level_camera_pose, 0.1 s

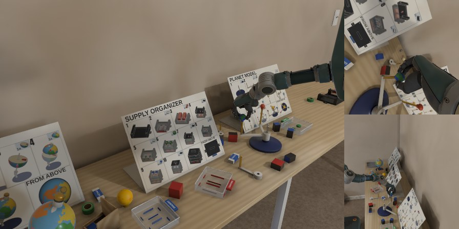R 316 560 1117, 19 95 25, -84 3 55, 23, tips 15 28 124, 24 65 125, 5 65 124, -10 43 56, -22 42 51. Base. Camera 709, -1 44 90, 100 2 0
R579640529519595525416503555023t500500500i500500500m500500500r500500500l500500500 B500500500

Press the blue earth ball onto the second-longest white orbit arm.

R579641529519595525416503555008t502517495i499492498m500493497
